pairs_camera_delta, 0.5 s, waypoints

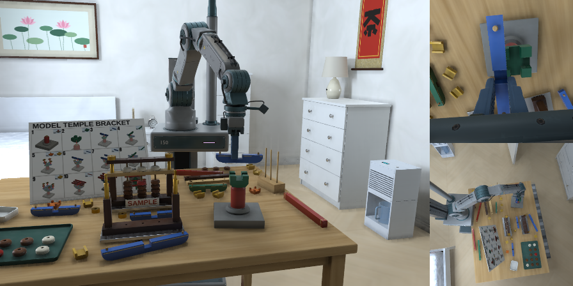R 61 35 1107, -1 98 20, 0 20 -98, 17. Base. Camera 1217, 1 -98 -20

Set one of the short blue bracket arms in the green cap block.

position x=-3 y=+24 z=-21 rotation rx=-0.3 ry=+0.0 rz=-0.5 grip=-6 | base forward=+0 left=+0 turn_left=+0.0
